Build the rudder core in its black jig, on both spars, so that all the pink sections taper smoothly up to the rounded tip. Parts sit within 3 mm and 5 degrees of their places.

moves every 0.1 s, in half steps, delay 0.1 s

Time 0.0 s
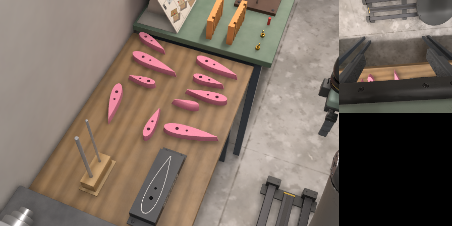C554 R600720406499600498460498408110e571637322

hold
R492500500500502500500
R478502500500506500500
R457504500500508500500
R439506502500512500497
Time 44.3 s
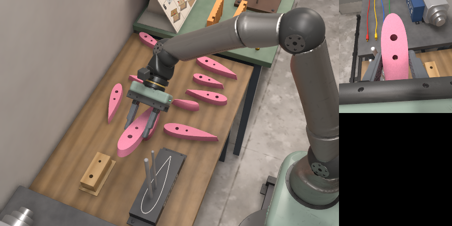C554 R471726394461556427412500547044e565647410

R519500484
R524502479
R528506474
R529508472502500500500
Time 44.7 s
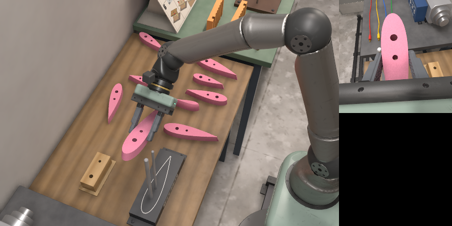C554 R475726390461556427412500548044e569644407

R526510475
R522510479
R514510487
R509508492
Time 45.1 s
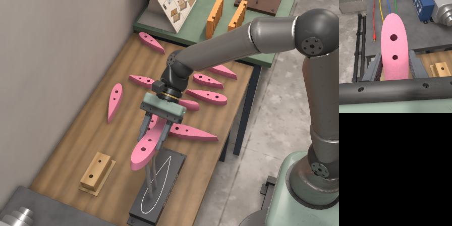C554 R480728385461556427412500548044e571643404

R505506497
R502502500
hold
hold
hold
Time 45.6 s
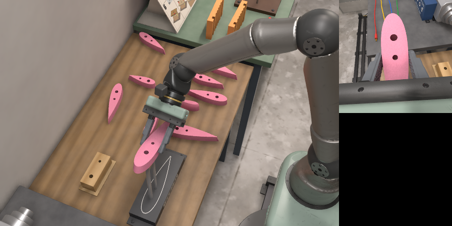C554 R481729384461556427412500548044e572643404

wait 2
R500504500
R498506500
R498506500
R500504500
R502506500
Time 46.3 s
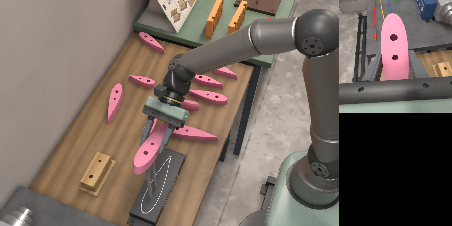C554 R481731384461556427412500548044e571643405

R500508502
R498506502500498500500
R499502504500496500500
R499500504500494500500
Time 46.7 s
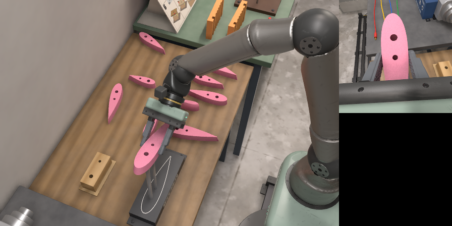C554 R481732385461556427412500547044e570644406

R499502504500494500500
R499502504500494500500
R499500504500496500500
R498498502502498500500
